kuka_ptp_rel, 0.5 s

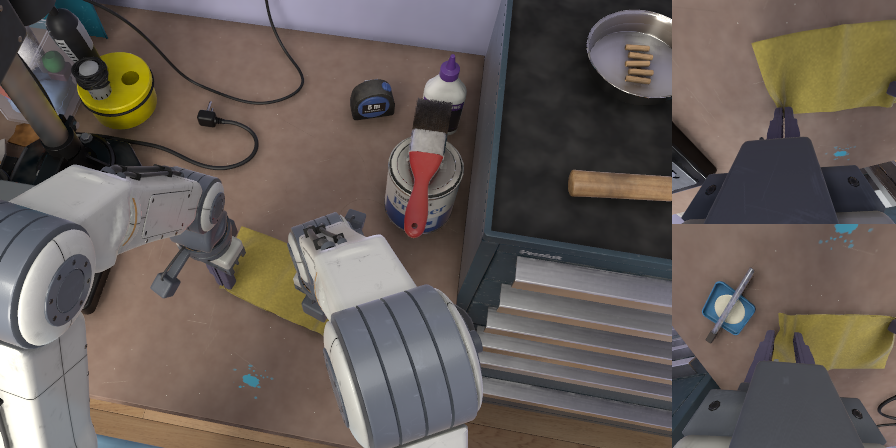R joints -29 20 125 -3 33 -130, 590 -25 30, 4 -1 -100, 33 95 0, 28. L joints -8 20 126 0 33 -9, 614 140 26, 0 0 -100, -28 -96 0, 2. Torso joints 556. Camera 294 -100 924, 44 10 -89, 19 -98 -1

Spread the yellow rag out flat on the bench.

L: PTP_REL {A1 -0.09, A2 -1.18, A3 -0.77, A4 0.02, A5 1.96, A6 0.08}
L: GRIP(3.1)
